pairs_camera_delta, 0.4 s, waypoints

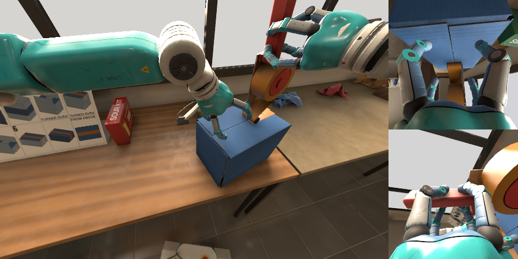R 173 -193 275, -51 -56 66, -45 82 35, 26, tips 0 -19 123, 20 0 122, 0 20 122, -20 0 123. L 92 -35 365, 53 39 76, -82 0 57, 101, tips 0 57 123, 57 0 123, 0 -57 123, -57 0 123. Base. Head 6 44. Camera 467, 0 -72 -69

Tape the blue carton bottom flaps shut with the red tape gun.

R: position x=+0 y=+2 z=+2 rotation rx=-0.3 ry=-0.3 rz=+0.3 grip=-15 thumb thumb_x=-1 thumb_y=+27 thumb_z=-17 index index_x=-40 index_y=+1 index_z=-33 middle middle_x=-3 middle_y=-40 middle_z=-34 ring ring_x=+40 ring_y=+1 ring_z=-33 | L: position x=-3 y=-2 z=+2 rotation rx=+2.1 ry=+3.7 rz=+3.5 grip=-23 thumb thumb_x=+0 thumb_y=-12 thumb_z=+0 index index_x=-12 index_y=+0 index_z=+0 middle middle_x=+0 middle_y=+12 middle_z=+0 ring ring_x=+13 ring_y=+0 ring_z=+0 | base forward=-1 left=+0 turn_left=+0.0
